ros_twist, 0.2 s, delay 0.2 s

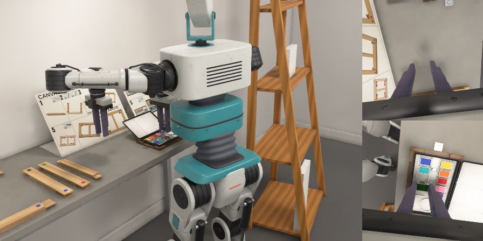R 340 14 66, 0 0 -100, 96 28 0, 29. L 399 301 107, 0 0 -100, -97 -25 0, 38. Base. Camera -1095 903 745, 77 -53 -35, -58 -82 -4

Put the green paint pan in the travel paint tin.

right_twist: {linear: {x: -0.001, y: 0.002, z: -0.051}, angular: {x: -0.02, y: 0.04, z: -0.04}}
right_gripper: {position: 0.024}
left_twist: {linear: {x: 0.000, y: 0.000, z: 0.000}, angular: {x: 0.00, y: 0.00, z: 0.00}}
left_gripper: {position: 0.038}
cmd_vel: {linear: {x: 0.000, y: 0.000}, angular: {z: 0.00}}
